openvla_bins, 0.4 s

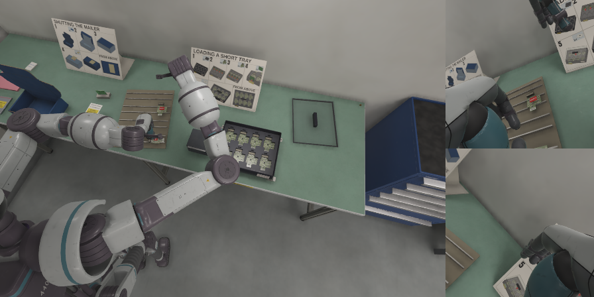R -199 -336 1109, 1 41 91, -10 -91 41, 119, tips 21 -14 152, 30 130 154, 6 130 155. L -358 -92 1089, 0 27 96, 21 94 -26, 6, tips 24 -39 133, 26 -77 135, 9 -55 93. Base. Camera 1112, -1 -41 -91

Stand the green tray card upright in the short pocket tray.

128 128 128 128 128 128 185 128 128 128 122 128 127 130 68 88 128 128 128 128 128 128 14 128 128 128 128 128 128 128 128 128 128 128 128
